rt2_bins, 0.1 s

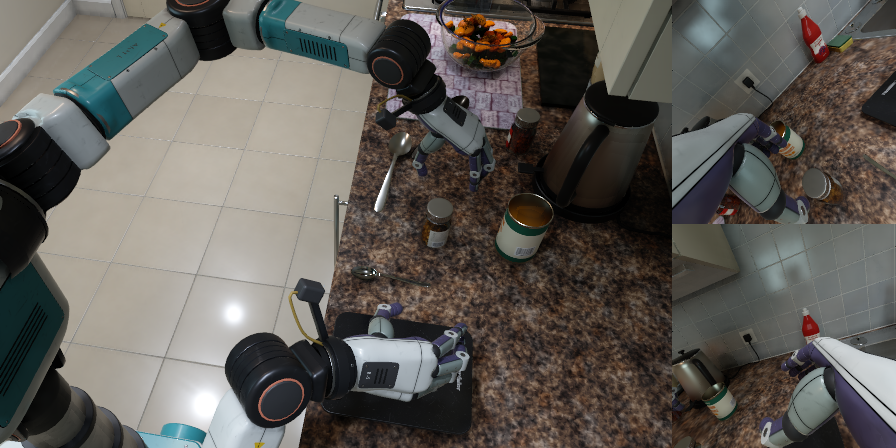R 577 96 212, 29 81 -51, 95 -29 8, 68, tips 15 8 122, 21 90 123, 4 92 123, -12 94 119, -28 97 101. L 601 390 169, 0 0 -100, -98 17 0, 69, tips 15 -5 122, 21 -89 123, 4 -90 123, -12 -91 120, -28 -96 101. Camera 525 -251 824, -10 61 -78, 99 16 0

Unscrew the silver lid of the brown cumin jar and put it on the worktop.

0 129 145 121 130 129 133 63 128 117 129 128 133 127 128 130 128 128 128 128 128 128 128 128 128 127 128 128 122 139 128 130 128 128 126 128 128 128 128 128 128 128 128 126 127
